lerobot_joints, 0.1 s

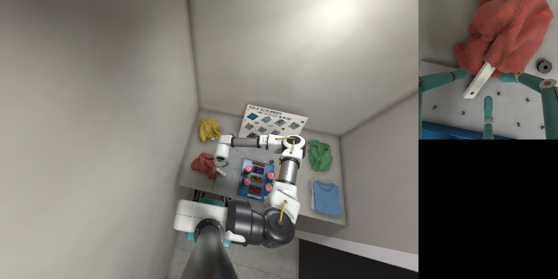R joints 74 24 -112 104 -112 66 -70, 343 -7 867, -1 1 -100, 92 -38 -1, 53, tips 0 -45 200, 23 14 199, -23 13 200. Torso joints 532. Base. Camera 34 5 2033, 40 7 -92, 16 -99 0
{"j1.pos": 73.8, "j2.pos": 24.1, "j3.pos": -112.0, "j4.pos": 104.0, "j5.pos": -112.5, "j6.pos": 66.5, "j7.pos": -70.1, "grip.pos": 30, "thumb_x.pos": 0.0, "thumb_y.pos": -44.6, "thumb_z.pos": 199.6, "index_x.pos": 23.4, "index_y.pos": 13.6, "index_z.pos": 199.4, "middle_x.pos": -23.3, "middle_y.pos": 13.5, "middle_z.pos": 199.7, "t1.pos": 531.7, "forward.pos": 0.0, "left.pos": 0.0, "turn_left.pos": 0.0}

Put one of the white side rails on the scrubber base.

{"j1.pos": 71.8, "j2.pos": 28.7, "j3.pos": -111.8, "j4.pos": 102.9, "j5.pos": -111.1, "j6.pos": 61.3, "j7.pos": -74.2, "grip.pos": 30, "thumb_x.pos": 0.0, "thumb_y.pos": -44.8, "thumb_z.pos": 199.7, "index_x.pos": 23.2, "index_y.pos": 13.6, "index_z.pos": 199.5, "middle_x.pos": -23.4, "middle_y.pos": 13.0, "middle_z.pos": 199.7, "t1.pos": 531.7, "forward.pos": 0.0, "left.pos": 0.2, "turn_left.pos": 0.0}
